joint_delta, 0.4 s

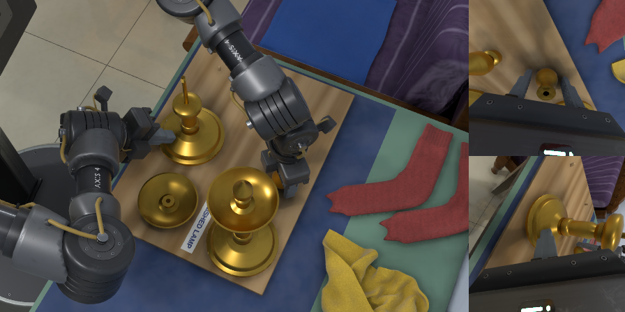R joints 75 5 -110 122 -50 -66 -129, 400 72 829, 51 51 -69, 50 48 72, 0. L joints 88 -9 -121 38 -68 23 -3, 639 59 812, -1 0 -100, 57 -82 0, 58. Torso joints 706. Camera 710 -479 1983, -13 42 -90, 96 28 -1

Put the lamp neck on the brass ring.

R497501497492506508492500 L495496495490504503497460
